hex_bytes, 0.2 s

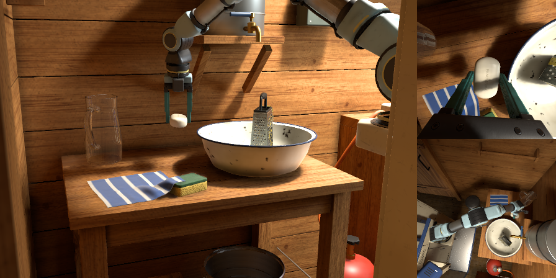R -91 239 1304, -2 98 18, 100 0 7, 53. Camera 1190, 0 23 97, 100 -1 0

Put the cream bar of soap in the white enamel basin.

78AA487AD7C77F394574D
